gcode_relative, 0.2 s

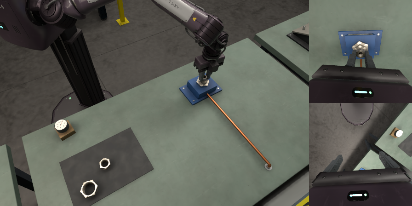R 375 24 1197, 0 0 -100, 0 100 0, 110. L -44 780 943, 0 0 -100, -69 73 0, 24. Base. Camera 598 789 1642, -52 -20 -83, -35 94 0

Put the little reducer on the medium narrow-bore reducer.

T2 G91 G1 X-0.3 Y-0.1 Z-1.4 A0.0 B0.0 C0.0 S0.0
